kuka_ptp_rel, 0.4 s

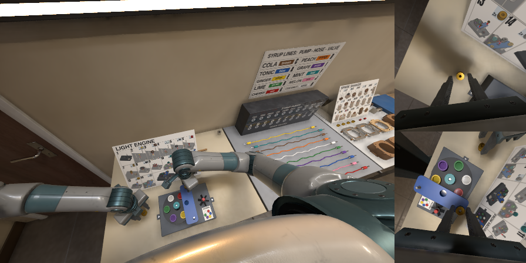R joints 34 19 -70 127 -136 116 157, 353 -33 133, 0 0 -100, 94 35 0, 35. L joints 64 43 -122 129 -140 69 -39, 319 209 38, 0 0 -100, 63 -78 0, 46. Torso joints 939. Base. Camera 129 -21 810, 62 -18 -76, -28 -96 0

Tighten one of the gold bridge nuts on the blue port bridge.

R: PTP_REL {A1 7.55, A2 2.03, A3 -8.31, A4 -0.22, A5 5.08, A6 -6.49, A7 -29.29}
